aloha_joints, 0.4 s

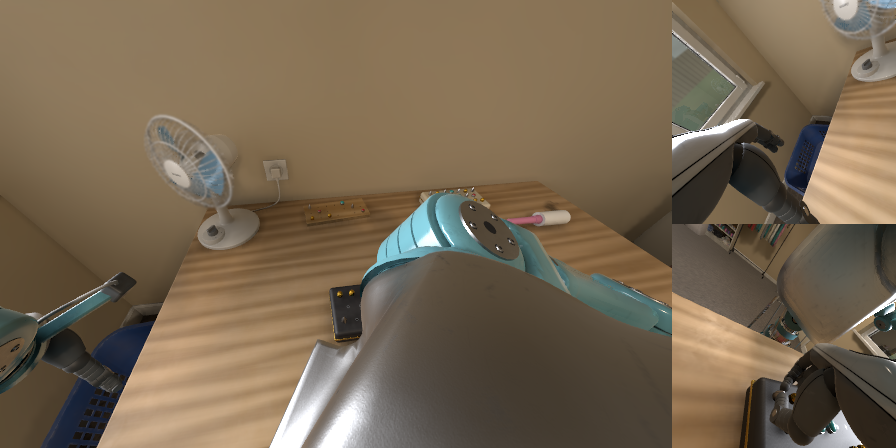R joints -55 16 61 127 95 -108 -115, 42 -393 57, 0 6 -100, 0 100 6, 0, tips 17 36 106, 19 55 108, 6 45 62. L joints 79 2 -66 107 33 -115 78, 471 -43 225, 0 0 -100, -100 0 0, 96, tips 15 12 123, 21 -106 124, 4 -106 125. Torso joints 252. Base. Head -68 42. Camera 123 -77 563, 28 -69 -67, -93 -38 0
[1.378, 0.037, -1.158, 1.867, 0.584, -2.009, 1.363, 1.00, 0.015, 0.012, 0.123, 0.021, -0.106, 0.124, 0.004, -0.106, 0.125, -0.965, 0.280, 1.065, 2.212, 1.650, -1.885, -2.007, 0.00, 0.017, 0.036, 0.106, 0.019, 0.055, 0.108, 0.006, 0.045, 0.062, 0.252, 0.000, 0.000, 0.000, -1.182, 0.730]

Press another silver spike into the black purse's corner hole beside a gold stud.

[1.379, 0.037, -1.158, 1.867, 0.584, -2.009, 1.363, 1.00, 0.015, 0.012, 0.123, 0.021, -0.106, 0.124, 0.004, -0.106, 0.125, -0.964, 0.279, 1.063, 2.209, 1.647, -1.883, -2.011, 0.10, 0.017, 0.028, 0.107, 0.018, 0.065, 0.108, 0.006, 0.044, 0.066, 0.252, 0.000, 0.000, 0.000, -1.180, 0.731]
